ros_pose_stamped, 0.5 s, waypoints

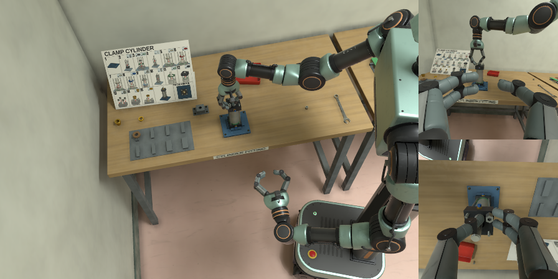R 629 -225 1044, 0 -1 -100, 91 42 0, 14, tips 0 -16 145, 12 15 147, -12 15 147. L 422 95 1080, 37 -92 11, -93 -37 0, 29, tips 0 24 129, 12 -23 131, -12 -23 131. Base. Camera 395 754 2317, 19 -52 -84, -97 -21 -9
right_pose: {position: {x: 0.6287, y: -0.2251, z: 1.0438}, orientation: {x: 0.538, y: 0.843, z: -0.003, w: 0.004}}
right_gripper: {position: 0.0138}
right_thumb: {thumb_x: 0.0000, thumb_y: -0.0159, thumb_z: 0.1455}
right_index: {index_x: 0.0115, index_y: 0.0151, index_z: 0.1467}
right_middle: {middle_x: -0.0115, middle_y: 0.0148, middle_z: 0.1466}
left_pose: {position: {x: 0.4217, y: 0.0945, z: 1.0804}, orientation: {x: 0.554, y: -0.375, z: 0.615, w: 0.418}}
left_gripper: {position: 0.0293}
left_thumb: {thumb_x: 0.0000, thumb_y: 0.0235, thumb_z: 0.1292}
left_index: {index_x: 0.0115, index_y: -0.0230, index_z: 0.1306}
left_middle: {middle_x: -0.0115, middle_y: -0.0227, middle_z: 0.1305}
base: {forward: 0.0000, left: 0.0000, turn_left: 0.000}

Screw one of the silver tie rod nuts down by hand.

right_pose: {position: {x: 0.6287, y: -0.2242, z: 1.0448}, orientation: {x: 0.538, y: 0.843, z: -0.003, w: 0.004}}
right_gripper: {position: 0.0019}
right_thumb: {thumb_x: 0.0000, thumb_y: -0.0119, thumb_z: 0.1456}
right_index: {index_x: 0.0115, index_y: 0.0063, index_z: 0.1468}
right_middle: {middle_x: -0.0115, middle_y: 0.0070, middle_z: 0.1468}
left_pose: {position: {x: 0.4216, y: 0.0946, z: 1.0805}, orientation: {x: 0.553, y: -0.375, z: 0.615, w: 0.418}}
left_gripper: {position: 0.0290}
left_thumb: {thumb_x: 0.0000, thumb_y: 0.0236, thumb_z: 0.1292}
left_index: {index_x: 0.0115, index_y: -0.0224, index_z: 0.1308}
left_middle: {middle_x: -0.0115, middle_y: -0.0226, middle_z: 0.1301}
base: {forward: 0.0004, left: -0.0001, turn_left: 0.000}
